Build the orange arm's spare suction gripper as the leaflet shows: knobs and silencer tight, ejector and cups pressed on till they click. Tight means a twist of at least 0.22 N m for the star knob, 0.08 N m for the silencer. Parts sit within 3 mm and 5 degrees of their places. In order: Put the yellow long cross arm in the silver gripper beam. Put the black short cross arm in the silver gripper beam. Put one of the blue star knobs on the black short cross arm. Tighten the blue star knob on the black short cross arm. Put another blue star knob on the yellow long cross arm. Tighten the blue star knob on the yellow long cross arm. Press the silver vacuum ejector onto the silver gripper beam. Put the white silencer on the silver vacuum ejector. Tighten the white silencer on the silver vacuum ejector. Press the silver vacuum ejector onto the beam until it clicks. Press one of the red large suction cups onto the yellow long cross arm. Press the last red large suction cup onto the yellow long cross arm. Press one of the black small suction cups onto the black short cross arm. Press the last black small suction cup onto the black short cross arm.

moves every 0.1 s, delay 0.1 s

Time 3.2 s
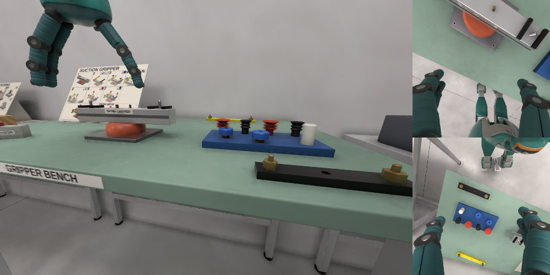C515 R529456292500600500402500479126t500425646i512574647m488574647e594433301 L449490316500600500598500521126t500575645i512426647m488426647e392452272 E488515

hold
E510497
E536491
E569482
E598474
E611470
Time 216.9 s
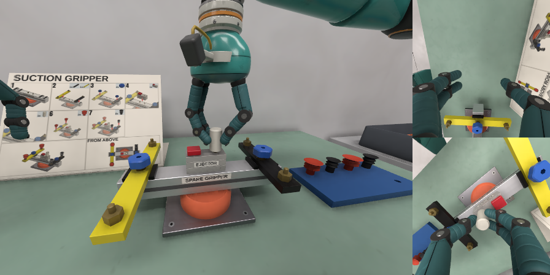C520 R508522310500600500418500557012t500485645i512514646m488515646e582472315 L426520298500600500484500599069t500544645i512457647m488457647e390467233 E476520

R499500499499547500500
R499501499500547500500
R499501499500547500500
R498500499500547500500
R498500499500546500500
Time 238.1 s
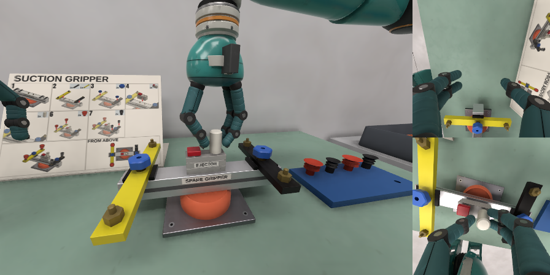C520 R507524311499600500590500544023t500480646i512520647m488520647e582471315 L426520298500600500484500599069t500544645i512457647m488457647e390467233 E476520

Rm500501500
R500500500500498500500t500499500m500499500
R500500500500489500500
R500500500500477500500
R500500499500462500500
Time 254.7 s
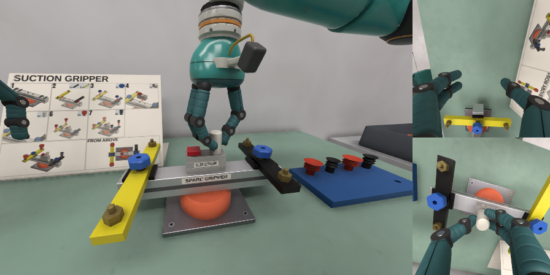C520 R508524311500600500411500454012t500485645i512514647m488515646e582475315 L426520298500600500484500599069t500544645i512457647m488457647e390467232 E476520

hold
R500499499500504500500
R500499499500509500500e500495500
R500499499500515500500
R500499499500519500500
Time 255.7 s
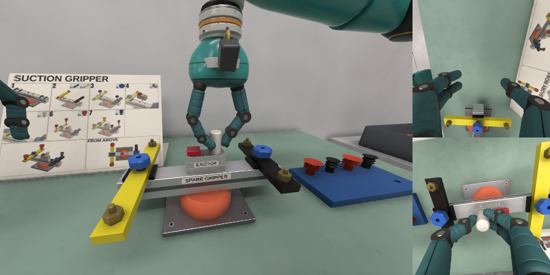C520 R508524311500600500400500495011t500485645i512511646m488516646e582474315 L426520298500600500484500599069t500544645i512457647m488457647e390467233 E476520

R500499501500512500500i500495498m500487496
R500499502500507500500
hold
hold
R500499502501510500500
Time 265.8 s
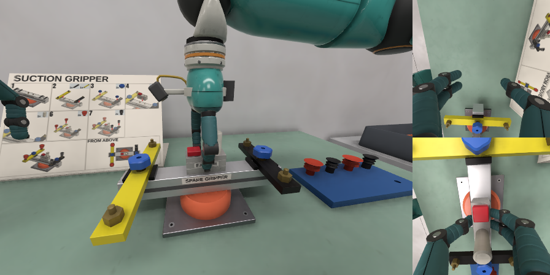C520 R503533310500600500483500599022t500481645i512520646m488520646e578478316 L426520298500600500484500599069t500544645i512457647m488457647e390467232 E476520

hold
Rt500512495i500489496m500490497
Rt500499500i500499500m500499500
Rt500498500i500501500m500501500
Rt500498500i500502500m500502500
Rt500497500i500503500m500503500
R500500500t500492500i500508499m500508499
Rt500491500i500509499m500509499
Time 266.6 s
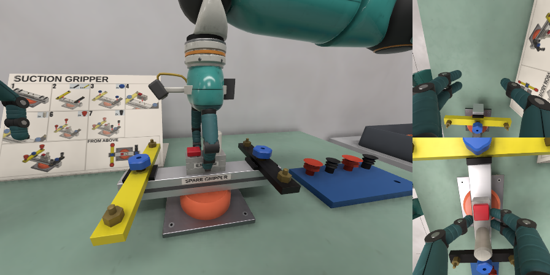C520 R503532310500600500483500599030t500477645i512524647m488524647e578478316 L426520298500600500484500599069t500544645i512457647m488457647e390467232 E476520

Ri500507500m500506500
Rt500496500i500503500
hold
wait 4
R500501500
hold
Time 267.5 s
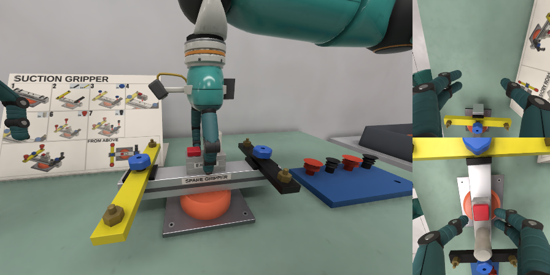C520 R503532310500600500483500599045t500468645i512531646m488531647e578478316 L426520298500600500484500599069t500544645i512457647m488457647e390467233 E476520

R500501500
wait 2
R500491500t500494500i500505500m500505500
R500480500
R500468500
R500461499
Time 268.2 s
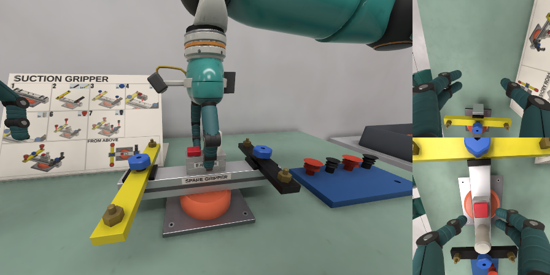C520 R503529310500600500483500599052t500465645i512534646m488534647e577476316 L426520298500600500484500599069t500544645i512457647m488457647e390467232 E476520

R503459501
R509464503
R521478506e520485496
R533494510e533492493
R541502511
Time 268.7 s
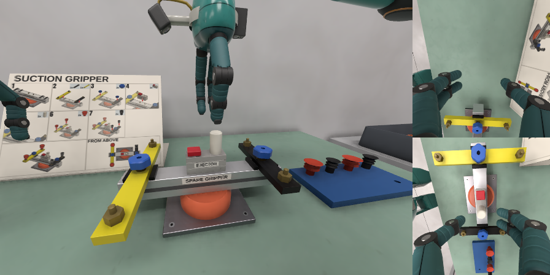C520 R509510312500600500483500599056t500463645i512535646m488535647e585466314 L426521298500600500484500599069t500544645i512457647m488457647e390468233 E476520

R542503511
R542504512
R543505512
R544505513
R543505514
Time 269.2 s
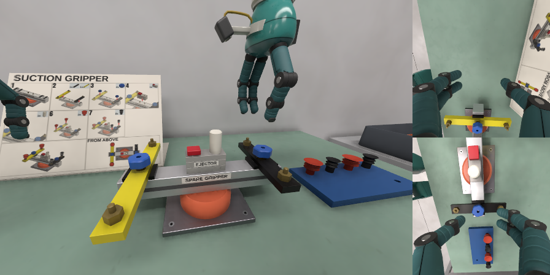C520 R532512318500600500483500599056t500463645i512535646m488535647e608464305 L426520298500600500484500599069t500544645i512457647m488457647e390467233 E476520

R542505513
R542504512
R543504512
R543505512
R541505511
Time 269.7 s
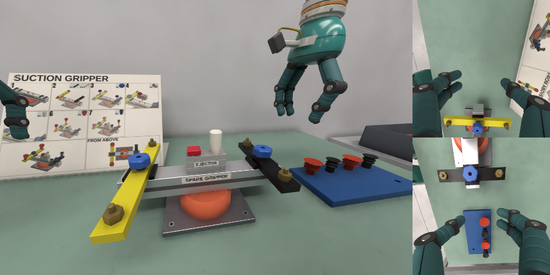C520 R553514324500600500483500599056t500463645i512535646m488535647e621461293 L426520298500600500484500599069t500544645i512457647m488457647e390467233 E476520

R539507509
R529516507
R518527504
R508537502
R503541500
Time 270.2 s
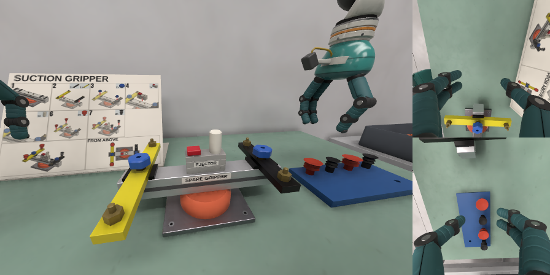C520 R571524329500600500483500599056t500463645i512535646m488535647e629458283 L426520298500600500484500599069t500544645i512457647m488457647e390467233 E476520

R500535499
R499524499
R499512500
R500505500
hold
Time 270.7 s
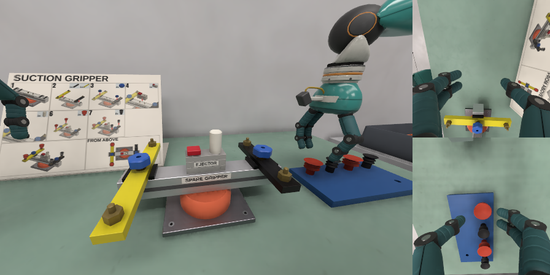C520 R571537328500600500483500599056t500463645i512535646m488535647e629462285 L426520298500600500484500599069t500544645i512457647m488457647e390467233 E476520

hold
hold
R500503500
R499508500
R499513500
R500515500
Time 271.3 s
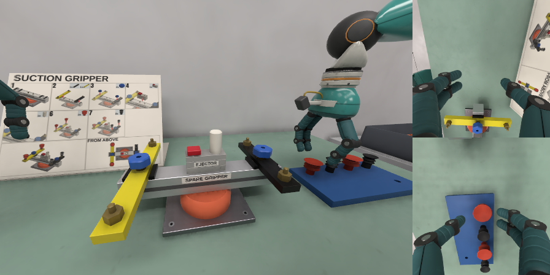C520 R571540328500600500483500599056t500463645i512535646m488535647e629462285 L426520298500600500484500599069t500544645i512457647m488457647e390467233 E476520

R500516501e497503504
R499516501
R499513501
R500511499500501500500 L500502500500500500500
R500504500
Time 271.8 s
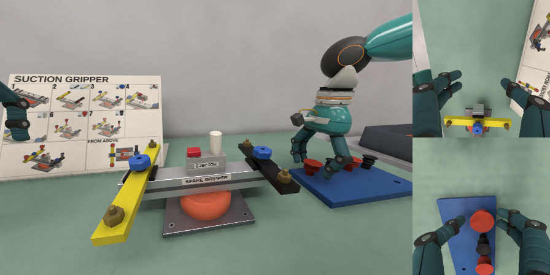C520 R571549329500600500483500599056t500463645i512535646m488535647e628466287 L426521298500600500484500599069t500544645i512457647m488457647e390468232 E476520

R500501500
hold
Rt500505500i500495500m500495500
hold
Rm500495500
Rt500504500i500495500m500495500
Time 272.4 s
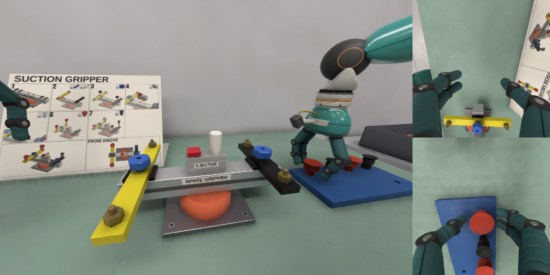C520 R571549329500600500484500599050t500466645i512533646m488533647e628466287 L426521298500600500484500599069t500544645i512457647m488457647e390467232 E476520

Rt500504500i500495500m500495500
Rt500504500m500495500
Rt500504500i500495500m500495500
Rt500504500i500496500m500495500
Rt500504500i500496500m500495500
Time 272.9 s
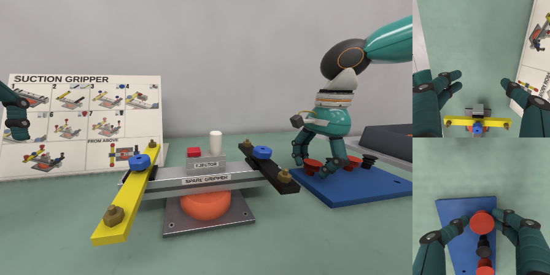C520 R571549329500600500484500599038t500471645i512526646m488526647e628466287 L426521298500600500484500599069t500544645i512457647m488457647e390467232 E476520

Rt500504500i500496500m500495500
Rt500504500i500496500m500495500
Rt500499500i500496500m500499500
Ri500495500
Rt500505499i500497499m500495498
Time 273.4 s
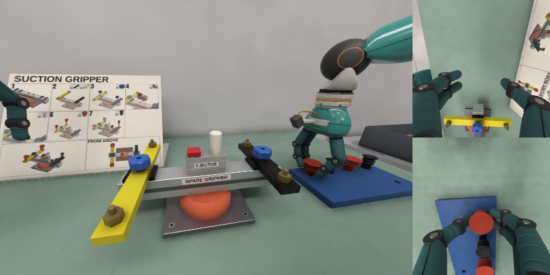C520 R571549329500600500484500599030t500475645i512521647m488521647e628466287 L426521298500600500484500599069t500544645i512457647m488457647e390467232 E476520

Rt500516495i500492497m500488496
Rt500520493i500487495m500485495
Rt500518494
Rm500485495
hold
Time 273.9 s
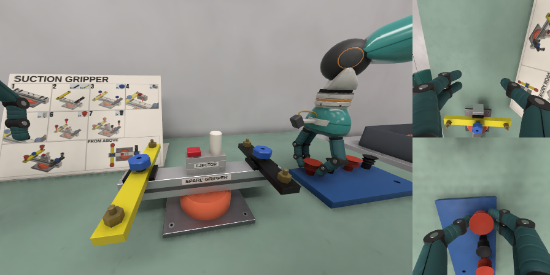C520 R571549329500600500484500599026t500477645i512520646m488520646e628466287 L426521298500600500484500599069t500544645i512457647m488457647e390467232 E476520

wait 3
R500496500
R500492500
R500490500
R500490500
R500485500
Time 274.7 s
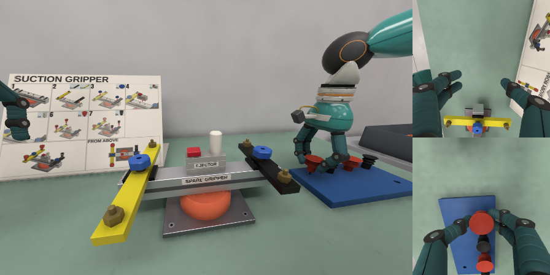C520 R571545329500600500484500599026t500477645i512520646m488520646e628464286 L426521298500600500484500599069t500544645i512457647m488457647e390467232 E476520

R500479500
R500471500
R499465500
R498461500
R495462500
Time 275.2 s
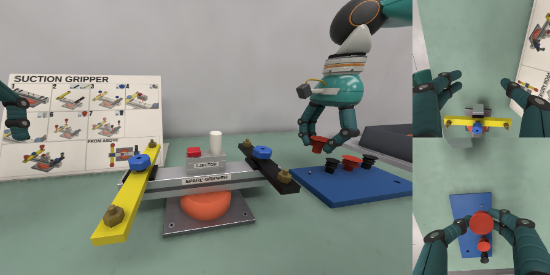C520 R570529329500600500484500599026t500477645i512520646m488520646e629459284 L426521298500600500484500599069t500544645i512457647m488457647e390467232 E476520

R489468500
R483476500
R475484501
R468490501
R463495501
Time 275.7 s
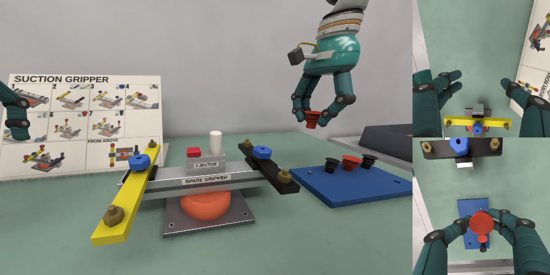C520 R561517329500600500484500599026t500477645i512520646m488520646e626459288 L426521298500600500484500599069t500544645i512457647m488457647e390467232 E476520

R459498500
R458500500
R458501501
R458500501
R457500500e464505522
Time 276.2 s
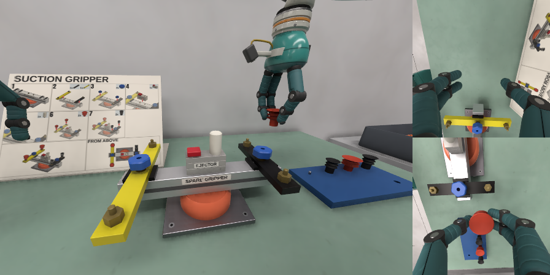C520 R539517329500600500484500599026t500477645i512520646m488520646e611466302 L426521298500600500484500599069t500544645i512457647m488457647e390467232 E476520

R457500500
R457500500
R457500500
R457501500
R459501500
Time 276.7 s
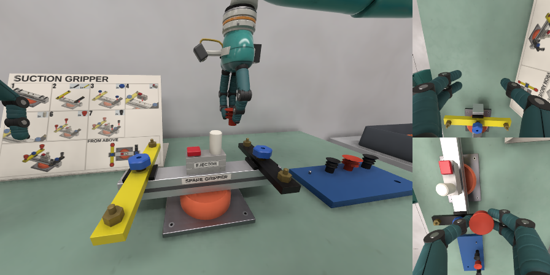C520 R516516329500600500484500599026t500477645i512520646m488520646e590469313 L426520298500600500484500599069t500544645i512457647m488457647e390467232 E476520

R459500501
R459500501
R459500501
R458500501
R457500500
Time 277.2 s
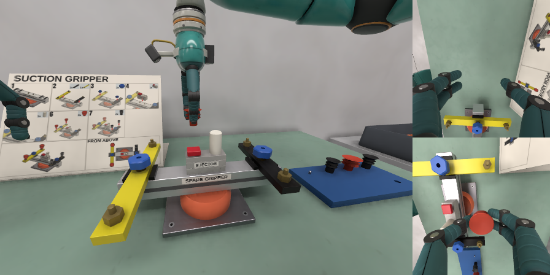C520 R491517330500600500484500599026t500477645i512520646m488520646e564471317 L426520298500600500484500599069t500544645i512457647m488457647e390467232 E476520

R458499500
R459499501
R467500501
R476500501
R488500501
